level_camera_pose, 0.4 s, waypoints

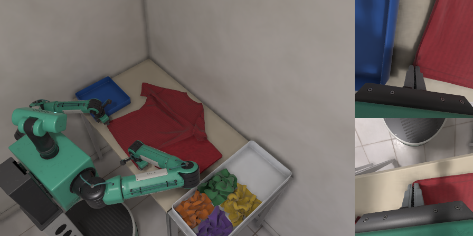R -216 1525 818, 0 100 0, -64 0 77, 3. L -459 1520 1144, 15 98 14, 64 1 -76, 2. Base. Camera 1543, 0 79 61, 100 0 0
R446881455500600500436500577003 L385880536515598514564501424002 B500500500

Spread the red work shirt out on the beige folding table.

R442875458500600500436500577003 L383870537509596525566513426003 B500501500
